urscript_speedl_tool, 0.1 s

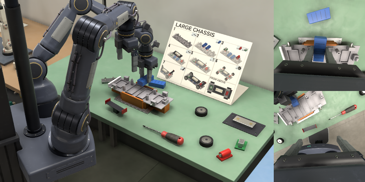R -49 811 1469, 0 100 0, 50 0 -86, 110. L 30 1007 1668, 0 100 1, 74 0 -67, 33. Base. Camera 1101, -1 54 84, 100 1 0

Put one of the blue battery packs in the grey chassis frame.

speedl(in_tool([0.000, 0.000, 0.000, 0.00, 0.00, 0.00]), a=5) # right
rq_move(0) # right
speedl(in_tool([-0.148, 0.100, 0.013, 0.02, -0.05, -0.22]), a=5) # left
rq_move(255) # left
set_base([0.000, 0.000, 0.00])
